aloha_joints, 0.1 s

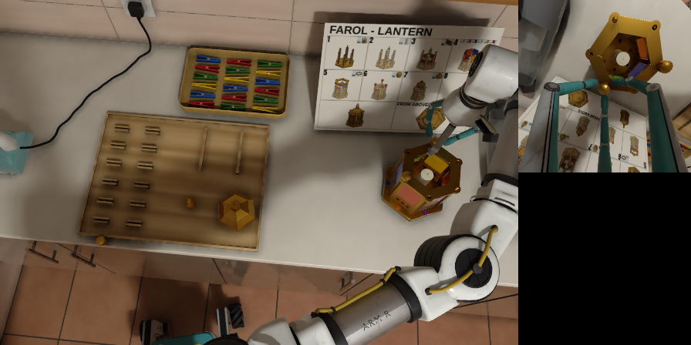R joints 71 78 -59 47 -102 96 70, 444 -745 1064, 0 0 -100, 23 97 0, 33, tips 0 -23 199, 20 12 199, -20 11 199. Torso joints 457. Base. Camera 63 -264 2041, 36 -6 -93, -16 -99 0
[1.244, 1.361, -1.025, 0.813, -1.778, 1.683, 1.223, 0.19, 0.000, -0.023, 0.199, 0.020, 0.012, 0.199, -0.020, 0.011, 0.199, 0.457, 0.000, 0.000, 0.000]

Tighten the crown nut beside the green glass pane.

[1.243, 1.365, -1.029, 0.820, -1.772, 1.679, 0.581, 0.19, 0.000, -0.023, 0.199, 0.020, 0.011, 0.199, -0.020, 0.011, 0.199, 0.457, 0.000, 0.000, 0.000]
